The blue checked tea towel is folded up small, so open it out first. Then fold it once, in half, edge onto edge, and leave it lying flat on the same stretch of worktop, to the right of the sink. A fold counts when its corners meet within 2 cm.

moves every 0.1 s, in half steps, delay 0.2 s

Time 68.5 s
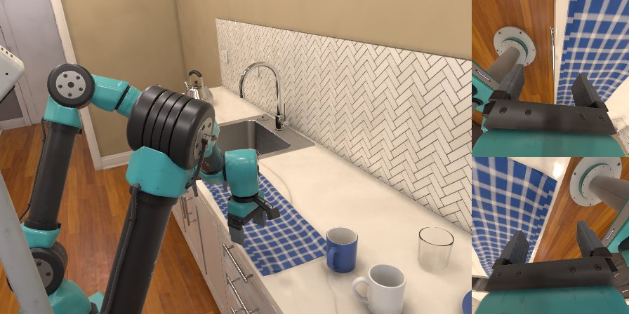C525 R494654470501600500436501423093 L464655532501600500599499515093

R491486509 L483486519
R498496502 L494496506
hold
hold
hold
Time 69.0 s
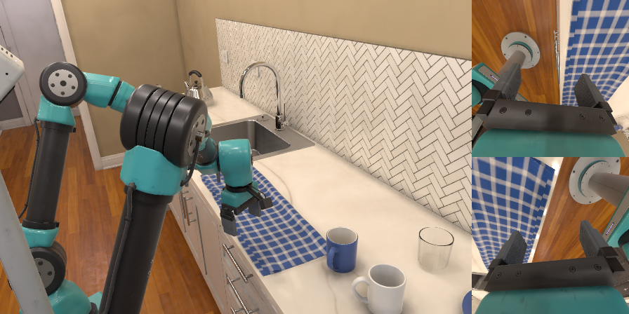C525 R492650472500600500436500424094 L460651537500600500599500511094

hold
hold
hold
hold
hold
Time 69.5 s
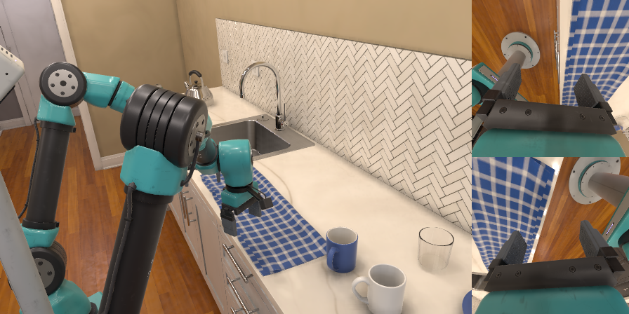C525 R492650472500600500436500424094 L460651537500600500599500511094

hold
hold
hold
hold
hold
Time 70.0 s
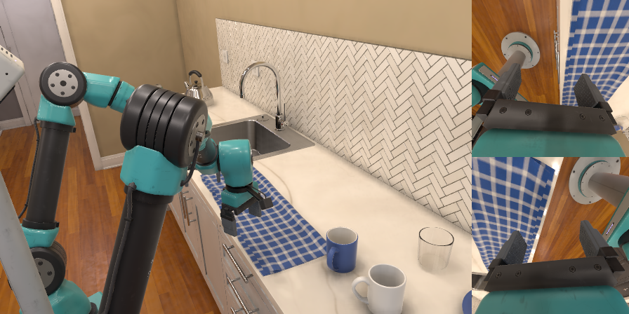C525 R492650472500600500436500424094 L460651537500600500599500511094

done
